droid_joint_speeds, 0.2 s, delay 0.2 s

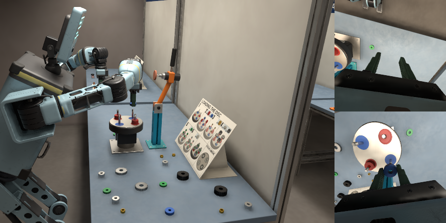R joints 130 -11 -84 59 -82 99 -109, 505 117 239, 0 0 -100, 0 100 0, 35. L joints 144 78 -88 128 -68 108 -127, 349 357 262, 0 0 -100, 0 100 0, 52. Torso joints 391. Base. Camera 247 -1392 719, 27 91 -32, 96 -27 6

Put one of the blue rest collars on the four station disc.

[-0.04, -0.01, -0.03, 0.01, -0.03, -0.04, 0.00, 1.00, 0.00, 0.00, 0.00, 0.00, 0.00, 0.00, 0.00, 0.53, 0.000, 0.000, 0.000, 0.00]
